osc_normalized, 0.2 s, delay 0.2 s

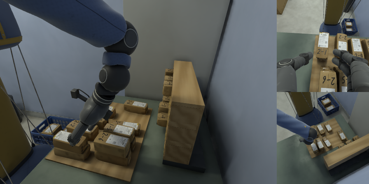R 716 -242 135, -52 5 -85, 7 100 2, 61, tips 0 -42 176, 15 41 178, -15 41 178. Base. Camera 972 -593 503, -15 87 -47, 98 18 2

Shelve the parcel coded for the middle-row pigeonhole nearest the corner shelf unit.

[-0.005, 0.002, -0.006, 0.000, -0.009, -0.012, 0.19, 0.000, 0.000, 0.000, 0.000, 0.000, 0.000, 0.000, 0.000, 0.000, 0.000, 0.000, 0.000]
